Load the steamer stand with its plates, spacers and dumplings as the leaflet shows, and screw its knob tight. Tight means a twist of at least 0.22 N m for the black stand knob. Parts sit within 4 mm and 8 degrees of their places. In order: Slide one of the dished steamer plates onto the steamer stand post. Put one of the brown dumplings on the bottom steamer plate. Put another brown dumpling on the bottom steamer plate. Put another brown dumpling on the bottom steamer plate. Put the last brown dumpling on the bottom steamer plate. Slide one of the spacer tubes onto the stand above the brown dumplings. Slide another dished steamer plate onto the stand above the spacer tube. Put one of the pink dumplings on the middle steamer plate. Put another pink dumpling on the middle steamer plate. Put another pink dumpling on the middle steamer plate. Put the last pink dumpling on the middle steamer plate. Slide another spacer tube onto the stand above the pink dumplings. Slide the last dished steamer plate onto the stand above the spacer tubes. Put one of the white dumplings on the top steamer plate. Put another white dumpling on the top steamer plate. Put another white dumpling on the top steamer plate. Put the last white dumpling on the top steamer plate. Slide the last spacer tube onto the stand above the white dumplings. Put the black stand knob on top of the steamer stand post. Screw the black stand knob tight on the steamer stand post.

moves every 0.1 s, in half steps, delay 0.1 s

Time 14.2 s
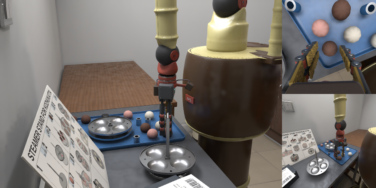C518 R523612488500600502520498598054e528438492

R501498503499502502500
hold
hold
R501498503500498500494
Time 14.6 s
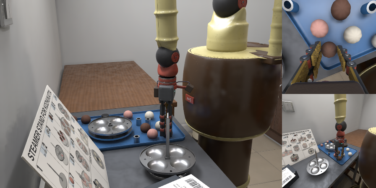C518 R523613488500600501521499598039e528439492

hold
hold
R502472501
R500446496
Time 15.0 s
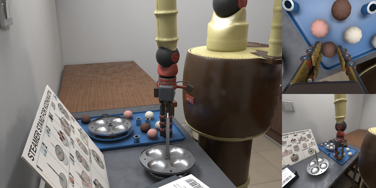C518 R523613488500600501520499598039e528439492

R493424474
R487418451
R475428425
R470448409
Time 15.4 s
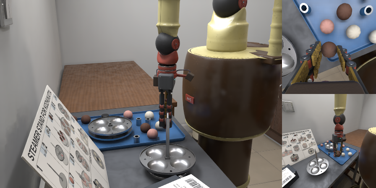C518 R522599483499600501520499598039e537427494

R466468400
R465482397
R467504401
R473526408
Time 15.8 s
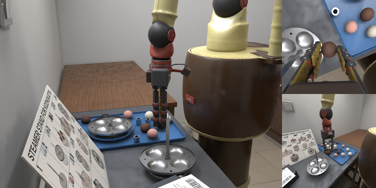C518 R515592462500600502520498598039e541425488

R479546431
R484556456
R492550480
R497536496
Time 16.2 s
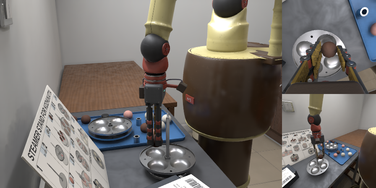C518 R510601446500600502520498598039e537435477

R500516504
hold
R501496503
hold
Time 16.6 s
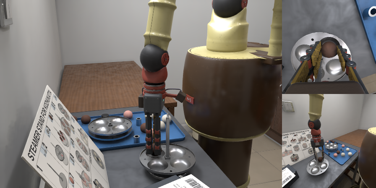C518 R510606445500600501520499598039e535439474

hold
R501502503
R501506503500500500514
R501504503500500500509
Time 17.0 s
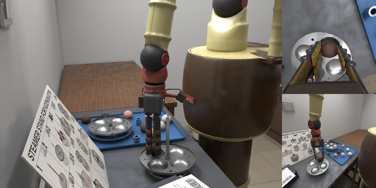C518 R510606445500600501520499598039e535439474

hold
hold
hold
hold
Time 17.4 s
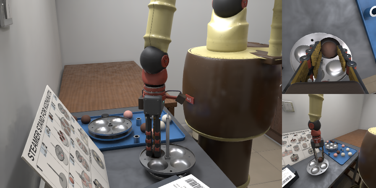C518 R510607445500600501520499598042e535440474

R502494501
R502476501
R500454504500502500506
R497434519500506500500
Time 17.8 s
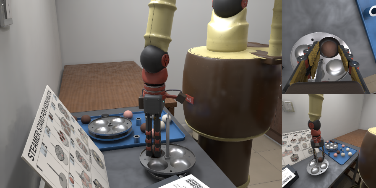C518 R510606445500600501520499598048e536439474

R495428540500510500500
R492434565500514500500
R491450585500516500500
R491472598500516500500
